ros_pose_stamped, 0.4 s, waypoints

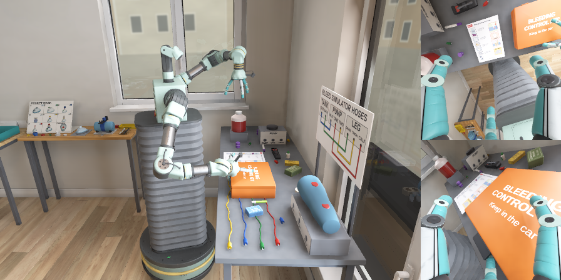R 350 -315 114, 58 70 -42, 15 -60 -79, 142, tips 0 -82 147, 71 41 146, -73 41 146. L 453 1 470, 0 0 -100, 0 -100 0, 142, tips 0 82 147, 71 -41 147, -71 -41 147. Base. Camera -84 -1677 828, 19 92 -35, 98 -21 -3
right_pose: {position: {x: 0.3495, y: -0.3150, z: 0.1145}, orientation: {x: -0.840, y: 0.074, z: -0.308, w: 0.441}}
right_gripper: {position: 0.1421}
right_thumb: {thumb_x: 0.0000, thumb_y: -0.0819, thumb_z: 0.1466}
right_index: {index_x: 0.0708, index_y: 0.0412, index_z: 0.1463}
right_middle: {middle_x: -0.0728, middle_y: 0.0413, middle_z: 0.1462}
left_pose: {position: {x: 0.4528, y: 0.0012, z: 0.4698}, orientation: {x: -1.000, y: 0.000, z: 0.001, w: 0.001}}
left_gripper: {position: 0.1421}
left_thumb: {thumb_x: 0.0000, thumb_y: 0.0820, thumb_z: 0.1466}
left_index: {index_x: 0.0711, index_y: -0.0411, index_z: 0.1465}
left_middle: {middle_x: -0.0711, middle_y: -0.0410, middle_z: 0.1465}
base: {forward: 0.0000, left: 0.0000, turn_left: 0.000}

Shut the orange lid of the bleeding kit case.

right_pose: {position: {x: 0.3489, y: -0.3128, z: 0.1071}, orientation: {x: -0.840, y: 0.061, z: -0.316, w: 0.438}}
right_thumb: {thumb_x: 0.0000, thumb_y: -0.0818, thumb_z: 0.1467}
right_index: {index_x: 0.0707, index_y: 0.0407, index_z: 0.1468}
right_middle: {middle_x: -0.0712, middle_y: 0.0402, middle_z: 0.1474}
left_pose: {position: {x: 0.4532, y: 0.0009, z: 0.4698}, orientation: {x: -1.000, y: 0.000, z: 0.001, w: 0.001}}
base: {forward: -0.0004, left: 0.0002, turn_left: 0.000}
